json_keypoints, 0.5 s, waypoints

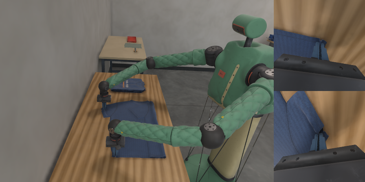R 914 -442 15, 1 0 -100, 96 -29 1, 3. L 941 68 15, 0 0 -100, 96 -29 0, 4. Base. Camera 1146 881 910, -32 -82 -47, -94 33 6
{"right": {"points": [913.1, -442.0, 135.3, 902.9, -439.0, 15.2, 925.0, -445.7, 15.4]}, "left": {"points": [941.6, 67.8, 134.8, 952.8, 64.8, 14.7, 930.0, 71.7, 14.8]}, "base": [0.0, 0.0, 0.000]}

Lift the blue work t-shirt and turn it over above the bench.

{"right": {"points": [861.1, -427.4, 236.4, 860.4, -427.1, 116.0, 879.5, -432.9, 117.5]}, "left": {"points": [920.2, 75.8, 168.7, 939.8, 69.1, 49.9, 917.6, 75.9, 48.2]}}
